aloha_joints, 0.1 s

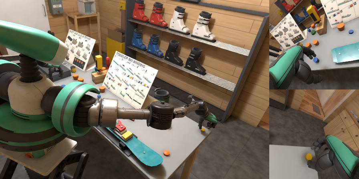R joints 83 65 -99 45 73 -40 48, 550 -681 38, 2 0 -100, 62 -79 1, 37, tips 16 21 124, 24 72 126, 6 73 125, -10 40 66, -22 40 59. L joints 84 91 -79 133 61 -63 49, 435 300 171, 0 1 -100, -100 0 0, 63, tips 15 -8 125, 24 -85 125, 6 -86 126, -10 -40 66, -22 -39 60. Torso joints 257. Base. Camera -371 -571 817, 78 30 -55, 39 -92 5
[1.464, 1.581, -1.385, 2.325, 1.068, -1.095, 0.863, 0.65, 0.015, -0.008, 0.125, 0.024, -0.085, 0.125, 0.006, -0.086, 0.126, -0.010, -0.040, 0.066, -0.022, -0.039, 0.060, 1.443, 1.126, -1.729, 0.791, 1.281, -0.706, 0.837, 0.38, 0.016, 0.021, 0.124, 0.024, 0.072, 0.126, 0.006, 0.073, 0.125, -0.010, 0.040, 0.066, -0.022, 0.040, 0.059, 0.257, 0.000, 0.000, 0.000]

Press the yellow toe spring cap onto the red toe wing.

[1.464, 1.580, -1.385, 2.324, 1.067, -1.096, 0.863, 0.65, 0.015, -0.008, 0.125, 0.024, -0.085, 0.125, 0.006, -0.085, 0.126, -0.010, -0.040, 0.066, -0.021, -0.039, 0.060, 1.441, 1.133, -1.733, 0.812, 1.264, -0.708, 0.865, 0.38, 0.015, 0.020, 0.124, 0.024, 0.073, 0.126, 0.006, 0.073, 0.125, -0.010, 0.041, 0.065, -0.021, 0.039, 0.059, 0.257, 0.000, 0.000, 0.000]
